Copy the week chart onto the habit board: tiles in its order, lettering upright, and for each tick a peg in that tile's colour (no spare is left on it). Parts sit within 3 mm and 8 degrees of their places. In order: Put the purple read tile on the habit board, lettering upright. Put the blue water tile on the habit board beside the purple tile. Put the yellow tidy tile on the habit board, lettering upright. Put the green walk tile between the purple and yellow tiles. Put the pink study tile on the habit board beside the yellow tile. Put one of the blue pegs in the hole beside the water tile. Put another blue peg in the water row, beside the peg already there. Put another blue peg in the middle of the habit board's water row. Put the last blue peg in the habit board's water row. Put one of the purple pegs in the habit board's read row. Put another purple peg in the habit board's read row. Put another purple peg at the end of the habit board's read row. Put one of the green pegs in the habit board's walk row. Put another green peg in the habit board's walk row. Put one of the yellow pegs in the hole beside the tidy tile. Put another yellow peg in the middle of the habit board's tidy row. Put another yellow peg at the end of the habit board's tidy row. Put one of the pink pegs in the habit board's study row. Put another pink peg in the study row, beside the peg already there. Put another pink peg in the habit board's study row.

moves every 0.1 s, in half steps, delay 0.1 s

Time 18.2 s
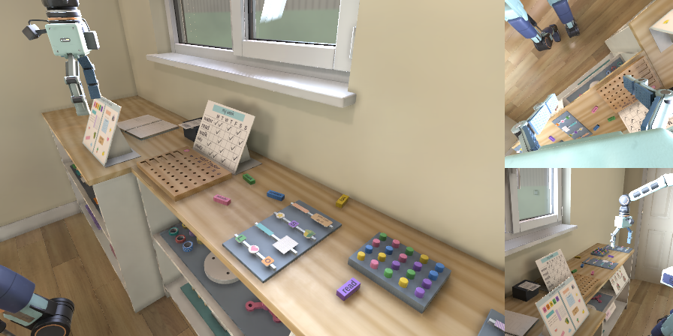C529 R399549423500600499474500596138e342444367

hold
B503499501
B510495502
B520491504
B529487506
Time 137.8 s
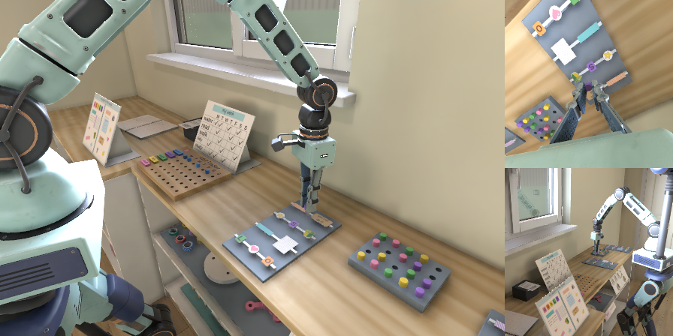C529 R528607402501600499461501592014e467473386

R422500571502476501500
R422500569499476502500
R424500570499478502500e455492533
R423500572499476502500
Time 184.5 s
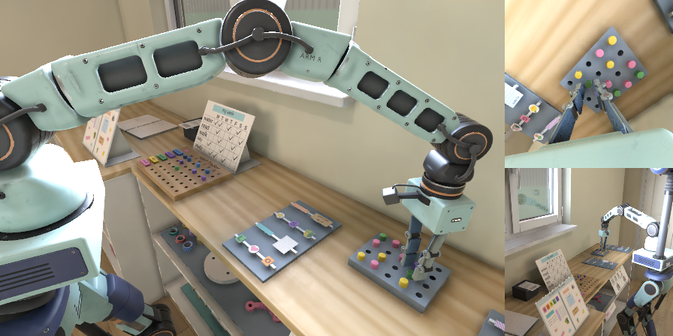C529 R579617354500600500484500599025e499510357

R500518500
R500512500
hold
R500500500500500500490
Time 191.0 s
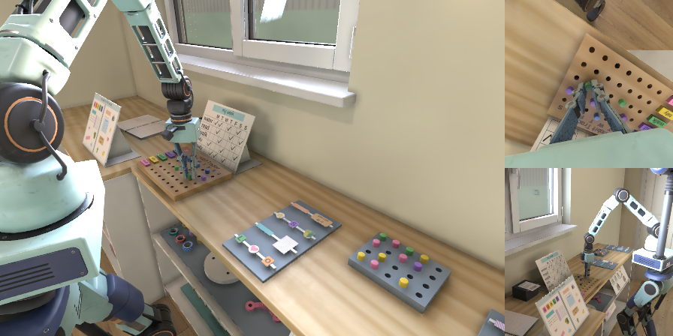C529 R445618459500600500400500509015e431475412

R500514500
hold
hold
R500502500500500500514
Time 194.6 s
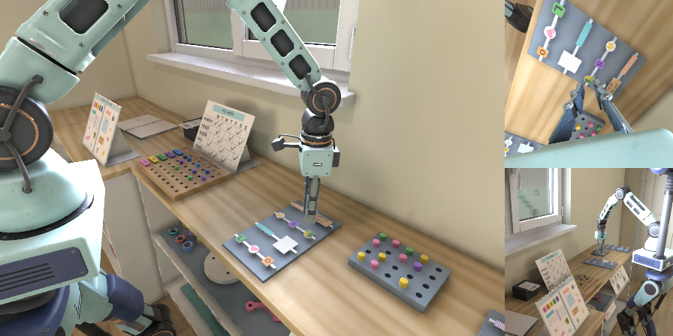C529 R535607386499600500514500599024e472475382

R570500443501536498500
R570500443500536500500
R569500445500534500500
R567502446499534497500
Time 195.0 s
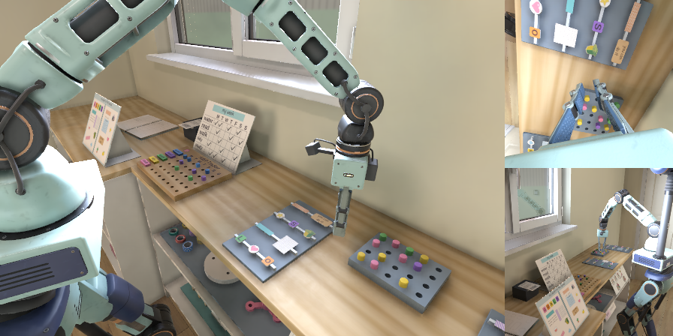C529 R550607373499600500540500591024e481483378

R549514458499530497500
R530526476501526498500
R515526491501516498500
R506518496500508500500
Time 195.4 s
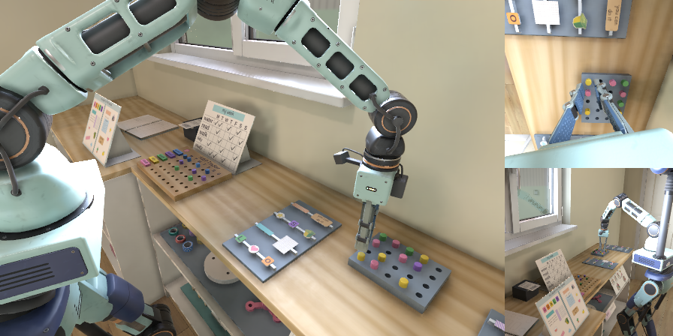C529 R558611367500600500557500582024e486490376

R500510500
hold
hold
hold
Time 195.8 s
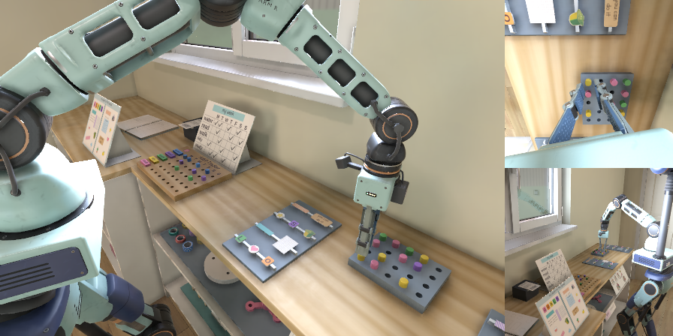C529 R558612367500600500558500581024e487491376

hold
R498512499
R498524499
R499526497
R500520500
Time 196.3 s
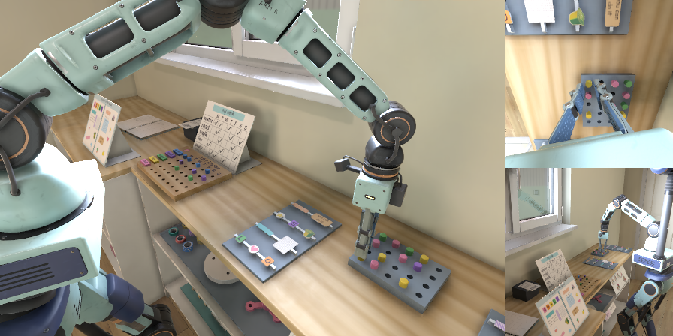C529 R557616367500600500558500581024e488493376

R500520500
R500518500
R500510500
hold
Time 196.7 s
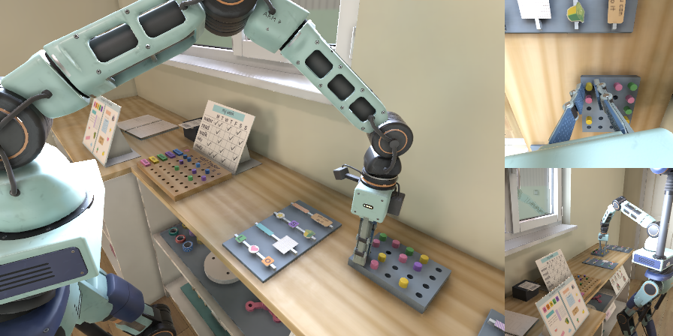C529 R557620367500600500558500581024e489495376

hold
R500500500500500500484
hold
hold
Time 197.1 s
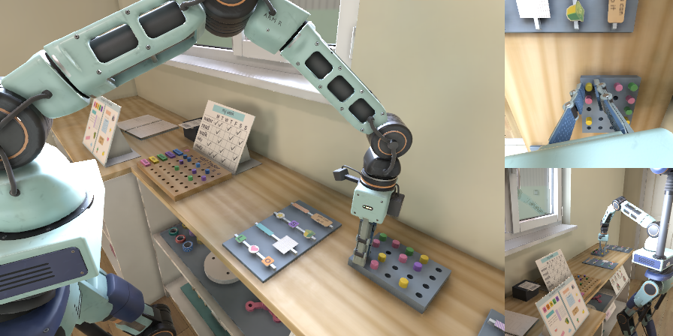C529 R557620367500600500558500581016e489495376

hold
hold
hold
hold
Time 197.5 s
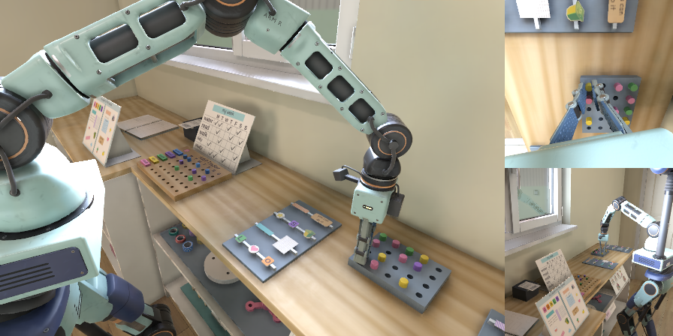C529 R557620367500600500558500581014e489495376

R500490500
R500478500
R500466500
R500460500
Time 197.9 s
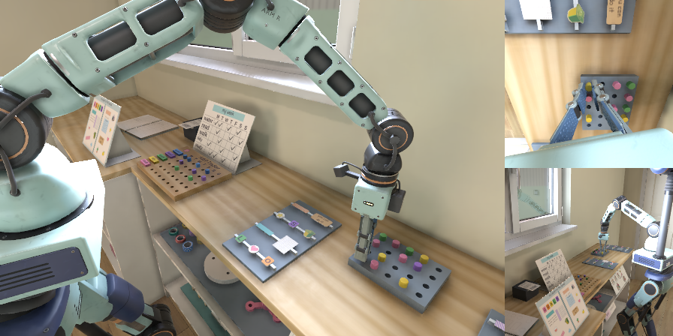C529 R557615367500600500558500581014e487492376

R500464500
R500472500
R500486500
hold
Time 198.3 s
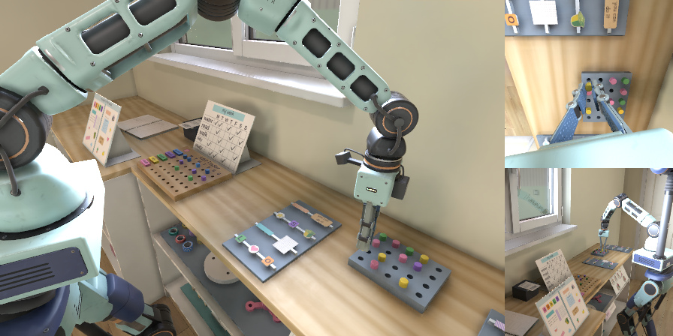C529 R557609367500600500558500581014e486489375

hold
R486498512500494500500e488492512
R470494524500488500500
R449490541498480499500
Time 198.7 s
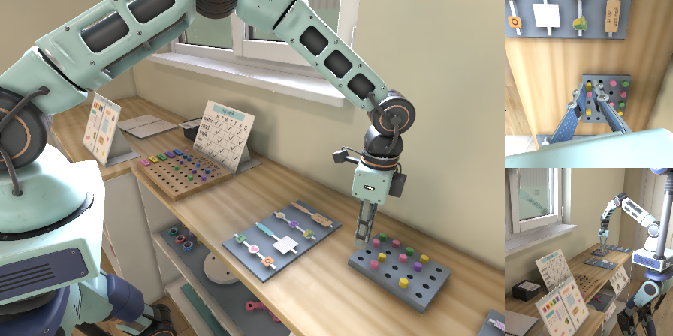C529 R554609369500600500554500584014e483487377

R433490554498472499500
R422492564500468500500
R416496568499466502500
R416498568499466502500
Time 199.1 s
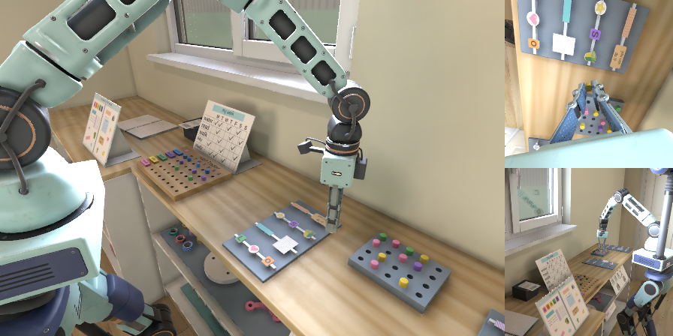C529 R538607383501600500533500594014e473477383

R416500568499466502500
R417500567499466502500
R416500568499466502500
R416500568500466500500
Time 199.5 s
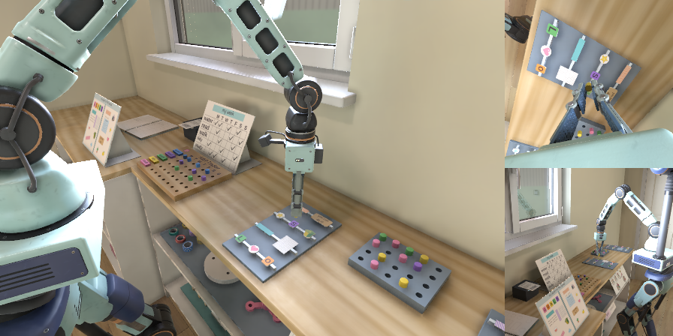C529 R520607398501600499508501600014e462470388

R414500568502466501500
R417500567501466503500
R416500568499466502500
R415500570499466502500e451490529
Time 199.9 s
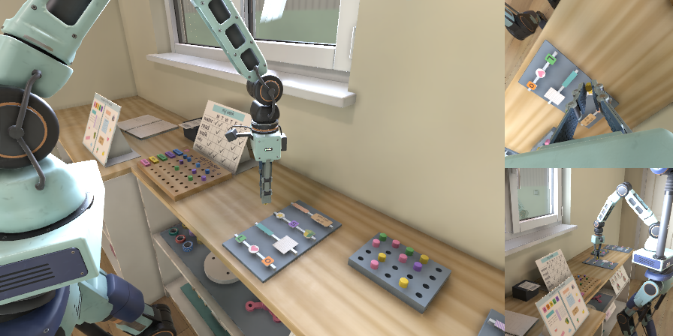C529 R501607413500600500481500598014e453466392

R414500568500466500500
R414500568502466501500
R416500568502466501500
R414500568499466502500
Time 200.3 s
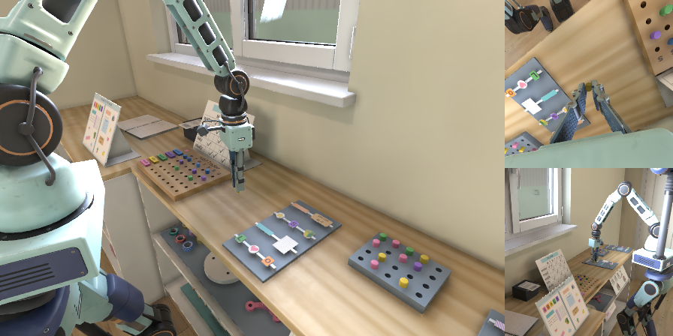C529 R482607428501600500456500590014e442465397

R414500568499468502500
R416500568500466500500
R416500568502466501500
R414500568502466501500
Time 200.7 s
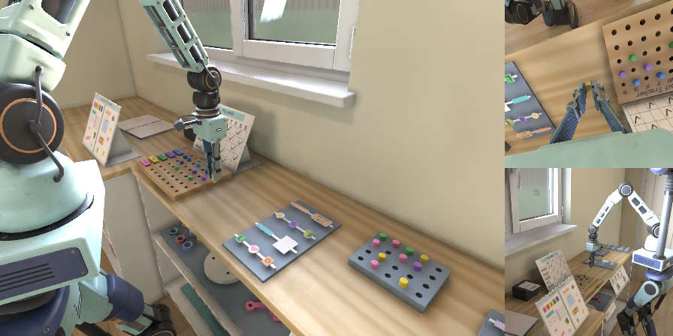C529 R464607443500600500435500576014e433465402

R417500567500466500500
R416500568500466500500
R414502568502466501500
R417500567502468501500
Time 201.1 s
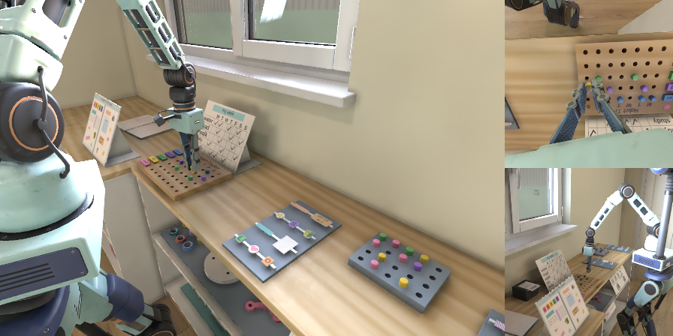C529 R445607458501600500417501556014e424468408

R414500568502466501500
R416500568500466500500
R417500567500466500500
R418500565502468501500e462530527
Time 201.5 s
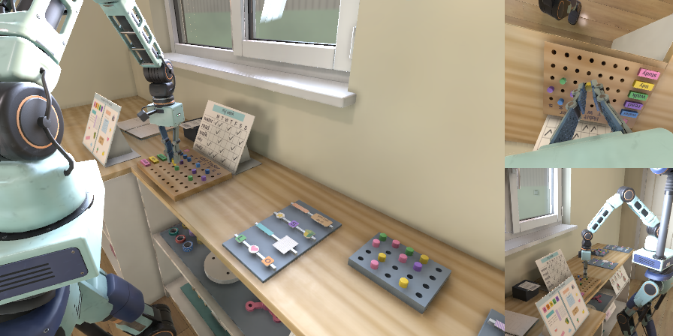C529 R427607473501600499406501533014e416474413

R424504561502470501500
R441514546502472501500
R463524530502478501500
R485524515502486501500
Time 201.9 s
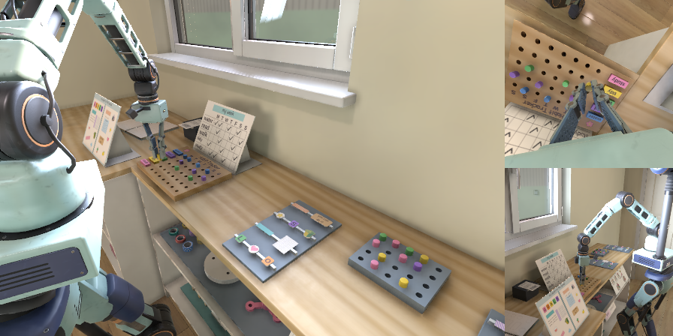C529 R414610484501600500401501512014e410481419

R494520504
R500512500
hold
R500500500500498500500
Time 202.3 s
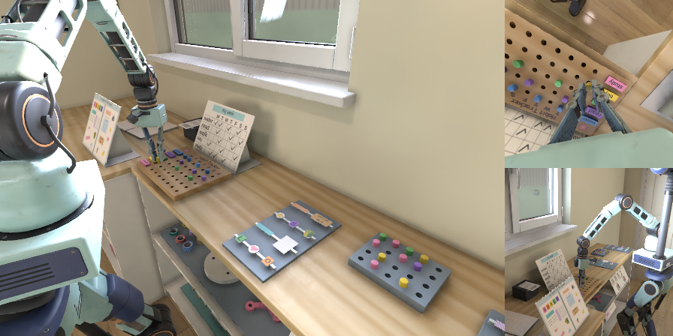C529 R413613484500600500400500510014e410483420

R500498500
hold
hold
hold
R502510501
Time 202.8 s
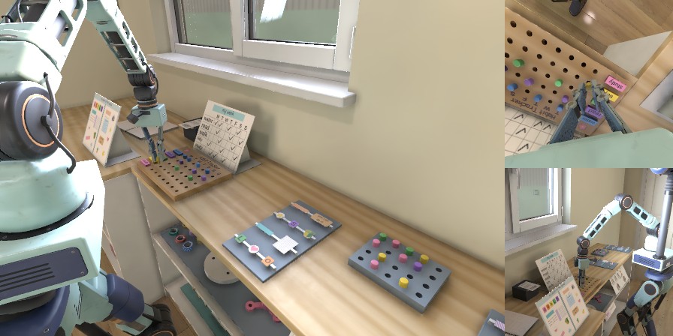C529 R413613484500600500400500509014e410482420

R503518503
R503518503
R500516500
R500514500
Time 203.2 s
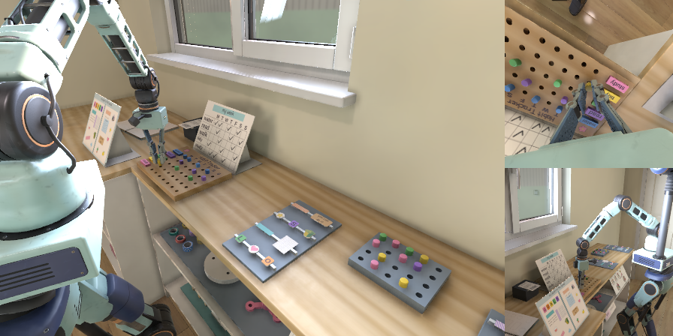C529 R413616485500600500400500509014e411485422

R500514500
R500514500
R500512500
R500508500
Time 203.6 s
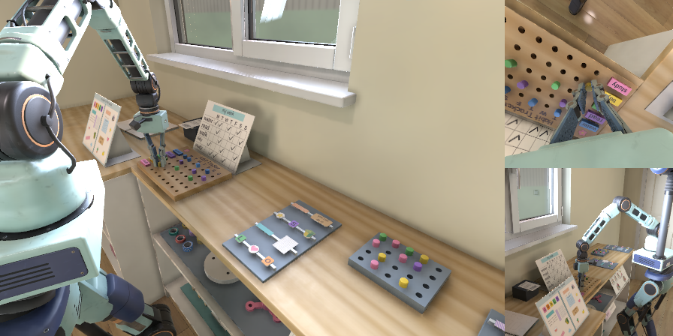C529 R413619485500600500400500509014e411487423

hold
hold
R500504500500500500515
R500504500500500500510
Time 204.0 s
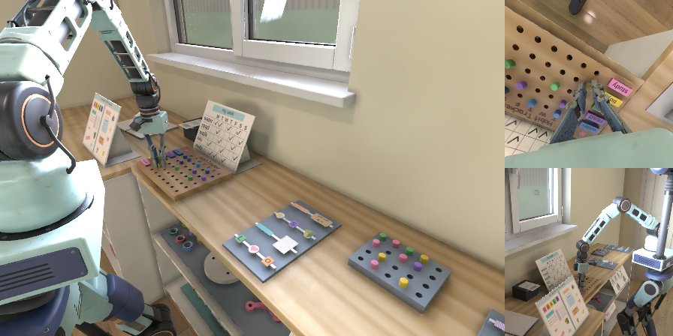C529 R413619485500600500400500509017e411487423

hold
hold
R500492500
R500474500
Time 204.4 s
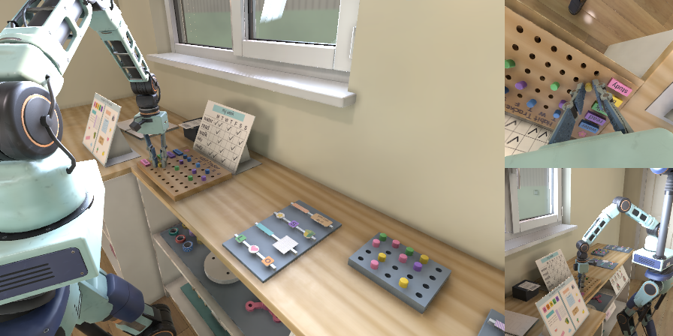C529 R413619485500600500400500509025e411486422

R512452492500502500500
R532438477500506500500
R555450458500512500500
R575476443498518499500
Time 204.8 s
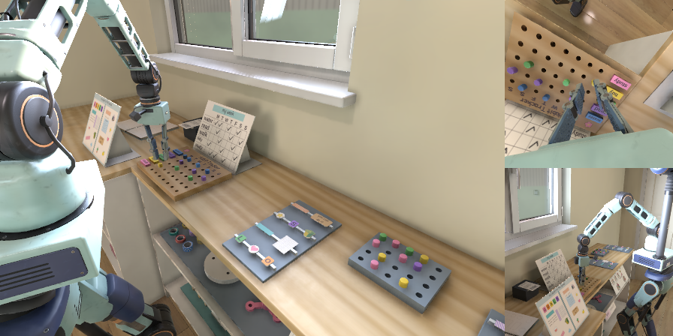C529 R420608480500600501401500514025e414477416

R587496435497520501500
R588500433499522502500
R588500433500522500500
R588500433498520499500
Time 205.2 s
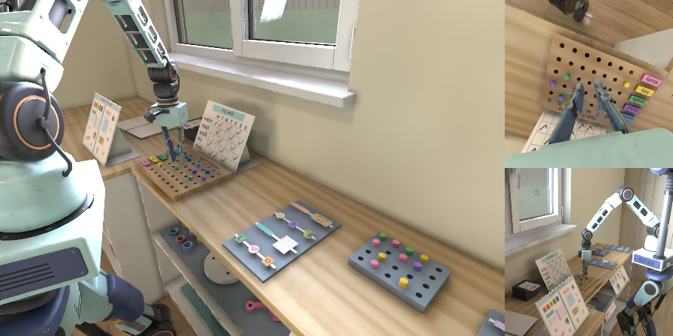C529 R439607465500600501405500530025e423470410

R589500434498520499500
R589500434498520499500
R588500433498520499500
R588498433500520500500e537490475
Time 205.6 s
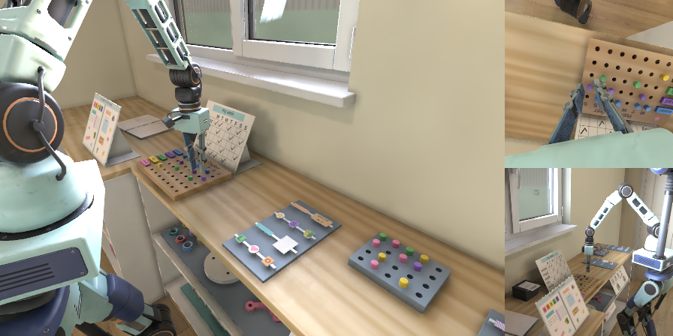C529 R458607450500600500410500544025e433467404

R587498435500522500500e537492475
R588500433498522499500
R589500434498520499500
R589500434500520500500
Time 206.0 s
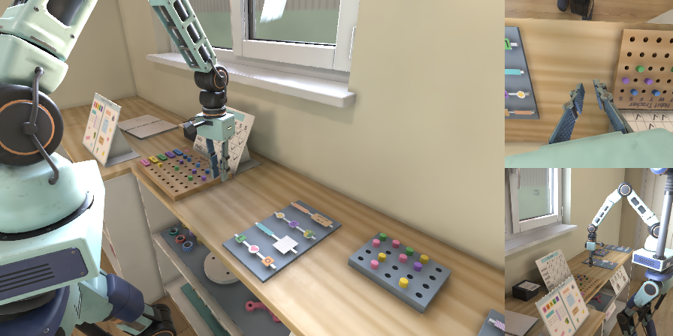C529 R478607435500600500419500558025e443465398

R588500433500522500500
R588500433499522497500
R589500434499520497500
R588500433500520500500
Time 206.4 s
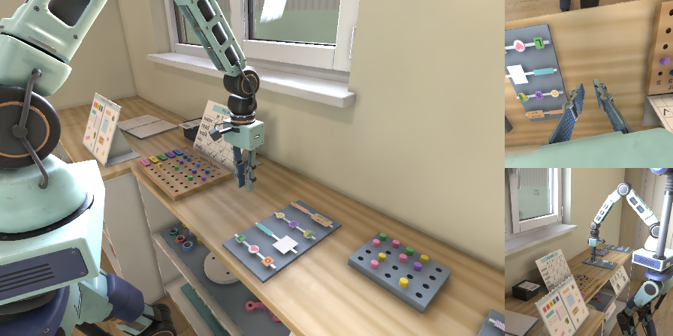C529 R497607421500600500429500571025e453466391

R588500431500520500500
R590500432498520499500
R587500435498520499500
R588500433501522498500
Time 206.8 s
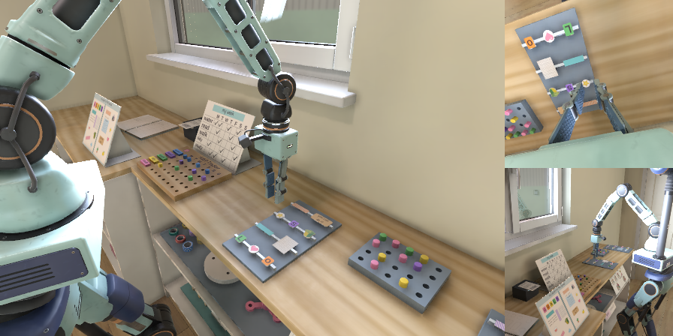C529 R516607406500600499441500581025e464470385

R590500432501522498500
R590500432500520500500
R588500433500520500500
R588500433501522498500e542532479
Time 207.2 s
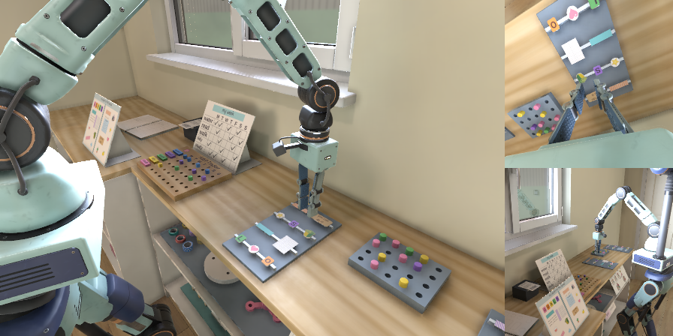C529 R536607391499600500455500589025e474475378

R588500433499522497500
R589500434499520497500
R590500432501520498500
R588500433501520498500
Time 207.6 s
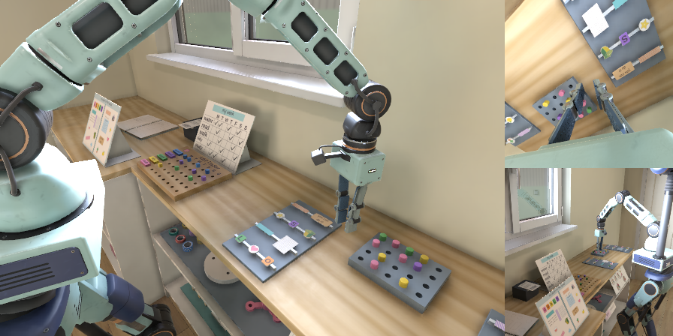C529 R555607376500600500469500595025e484485372

R575506441501520498500
R556518457501518498500
R535526474499512497500
R515524491498506499500
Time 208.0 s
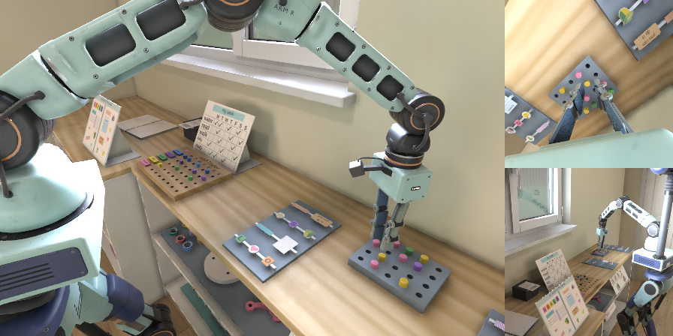C529 R568610366500600500482500598025e492496367

R503516499
R500508500501502498500
hold
hold
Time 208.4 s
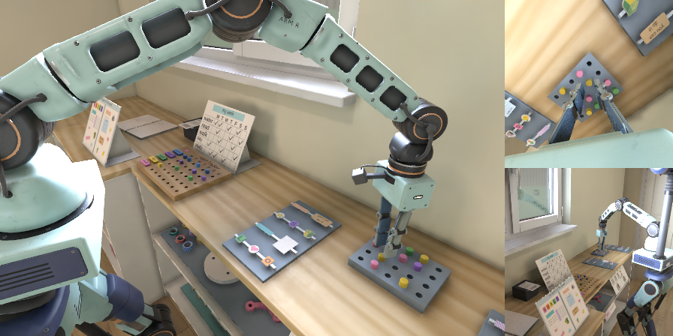C529 R569612366500600500484500599025e493497367

hold
hold
R502512501
R502524501
R502526501
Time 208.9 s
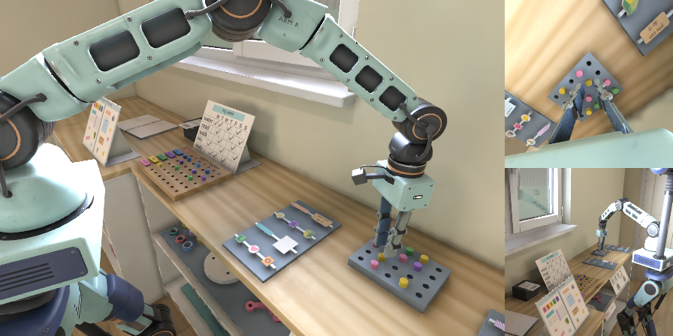C529 R569614366500600500483500599025e493499367

R501522498
R501520498
R500518500
R499510502
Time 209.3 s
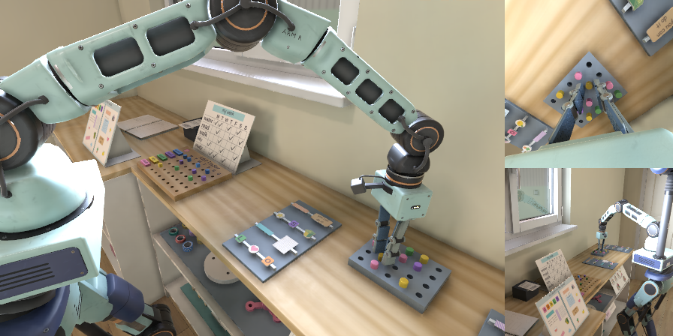C529 R569619366500600500483500599025e495502367

hold
R500500500
R500500500500500500484
hold
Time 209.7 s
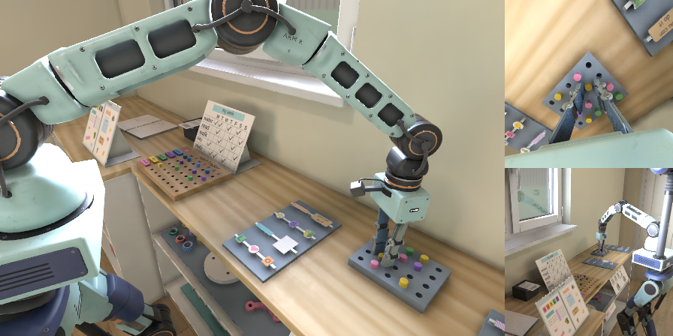C529 R569620366500600500483500599025e495502367

hold
hold
hold
hold
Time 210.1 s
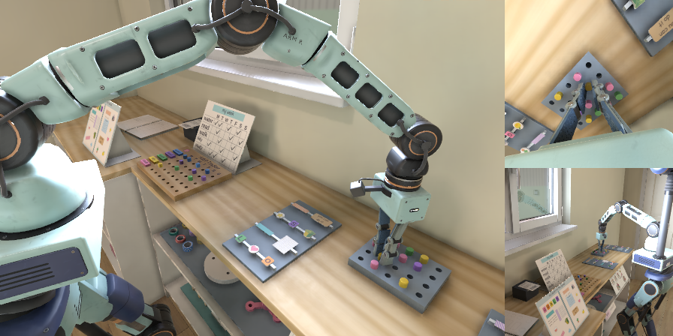C529 R569620366500600500483500599015e495502367

R501494498
R501484498
R500472500
R500462500
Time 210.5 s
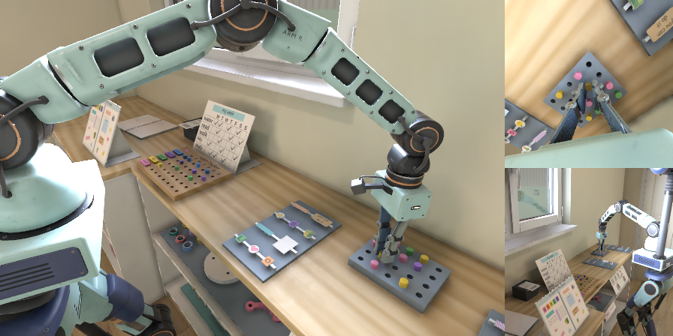C529 R569616366500600500484500599015e494500366

R500462500
R500468500
R500478500
hold
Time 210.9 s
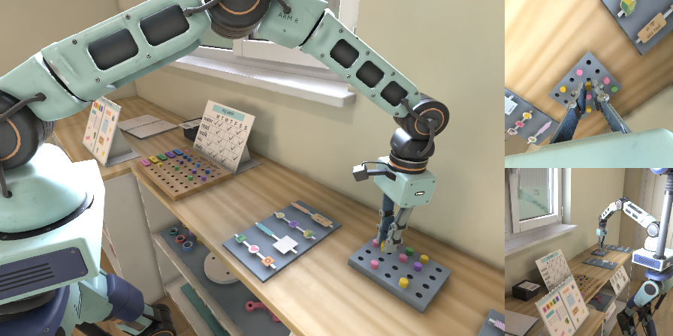C529 R569609366500600500484500599015e492496366

hold
hold
R486496512500496500500
R468492523500492500500
R446488540498486499500
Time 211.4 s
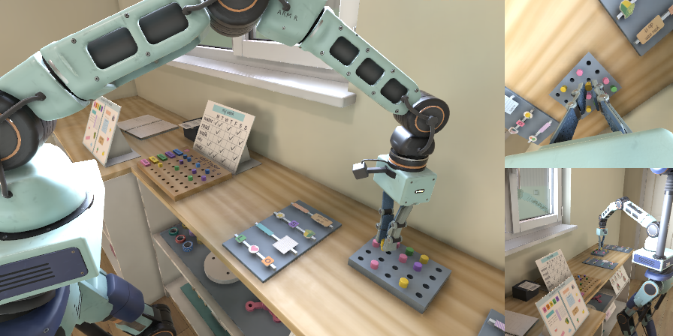C529 R567609367500600500482500598015e490492368

R428488552500482500500
R418492558499478502500
R412496562499476502500
R412498562499478502500
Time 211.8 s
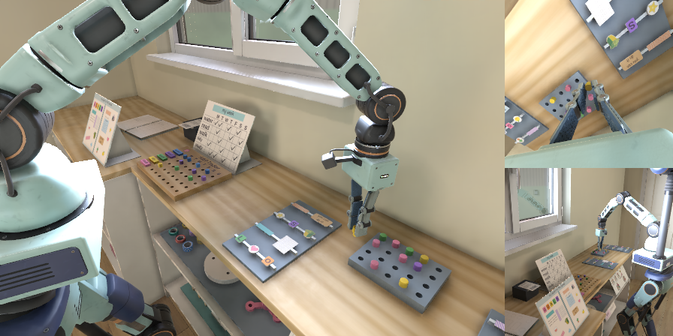C529 R551607379501600500467500594015e481480374

R415500561499478502500
R415500561499478502500e455468533
R412500562499478502500e453470532
R412500562499476502500e456474527
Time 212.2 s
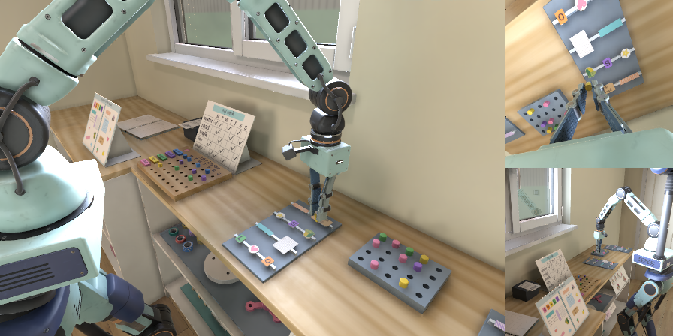C529 R532607393501600500452501588015e470472380

R415500561499476502500e457476525
R414500563501478503500e457478525
R412500562502478501500e457480523
R412500562500478500500
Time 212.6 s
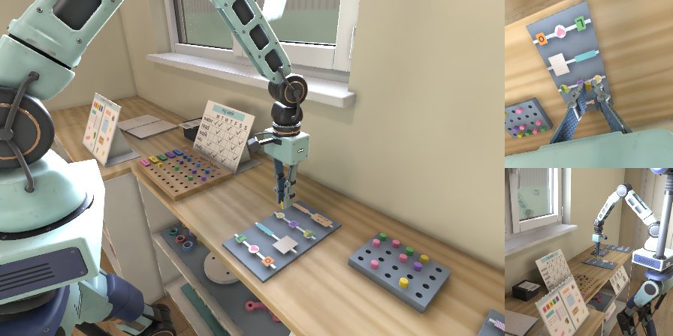C529 R513607406500600500437500578015e460467386

R413500560499478502500
R415500561499478502500
R414500563499476502500
R412500562502476501500
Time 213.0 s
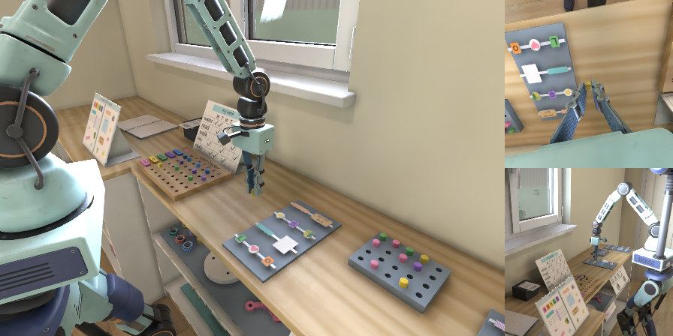C529 R494607420500600499425501566015e450465392

R413500560502478501500
R413500560499478502500
R412500562499478502500
R412500562500478500500
